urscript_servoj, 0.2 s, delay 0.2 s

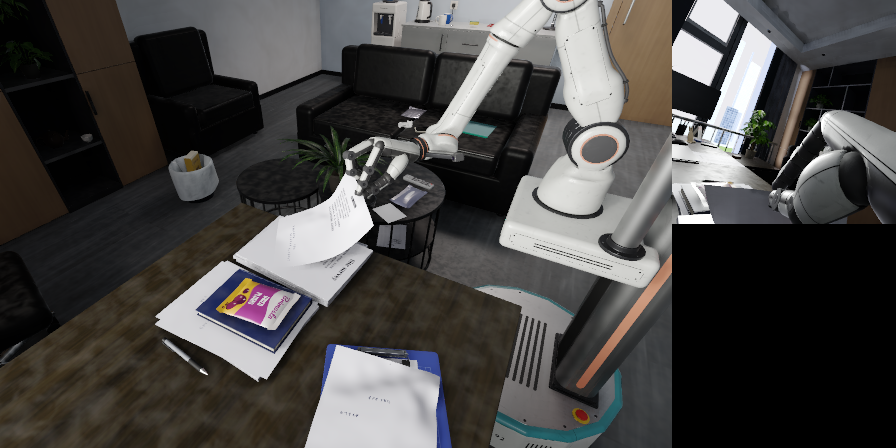R joints -11 21 137 -27 -87 60, 515 333 948, 22 76 -62, 52 44 73, 6, tips 21 55 176, 24 73 178, 7 90 145, -17 80 134, -33 70 119. Torso joints 470. Camera 173 1021 1416, 42 -68 -60, -86 -51 -1
servoj([-0.1961, 0.3741, 2.3931, -0.4678, -1.5239, 1.0411])
rq_move(245)
set_thumb([0.021, 0.055, 0.176])
set_index([0.024, 0.073, 0.178])
set_middle([0.007, 0.090, 0.145])
set_ring([-0.017, 0.080, 0.134])
set_little([-0.033, 0.070, 0.119])
set_torso([0.470])

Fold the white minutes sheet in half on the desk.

servoj([-0.2404, 0.0830, 2.2955, -1.0103, -1.1495, 1.5066])
rq_move(255)
set_thumb([0.025, 0.091, 0.160])
set_index([0.031, 0.037, 0.160])
set_middle([0.006, 0.107, 0.154])
set_ring([-0.017, 0.094, 0.143])
set_little([-0.031, 0.083, 0.128])
